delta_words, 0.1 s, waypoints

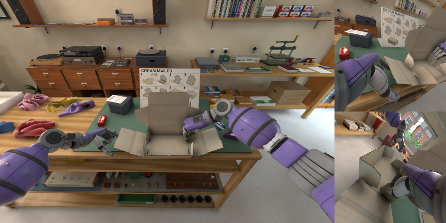R 103 479 416, -11 98 18, -99 -11 -1, 0, tips 16 47 122, 16 58 126, 6 45 62, -10 44 56. L -234 474 360, 70 71 -10, -11 -3 -99, 51, tips 15 -2 124, 15 -92 126, 6 -44 74, -10 -40 66. Base. Head 0 38. Camera 1371, 0 61 79, 100 0 0

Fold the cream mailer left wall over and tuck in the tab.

R right 1 down 11 near 1 tipnear 1 ccw 1 tipright 1t505535477i510457472m500500500r500499500 L right 8 up 19 near 8 tipaway 0 open 1t500502500i500500499m500500500r500500500 B500500500 E496500
